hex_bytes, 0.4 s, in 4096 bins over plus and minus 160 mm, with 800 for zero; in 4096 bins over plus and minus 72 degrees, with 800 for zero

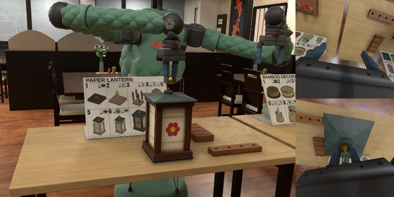R 91 166 1128, 0 100 0, -79 0 -61, 28. L 585 107 1408, 0 100 0, -95 0 -30, 110. Base. Camera 473, 1 21 98, 100 -3 0

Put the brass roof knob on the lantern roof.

8047FE81B7FF7FB7FFFEF8007FF800800800800000800800800
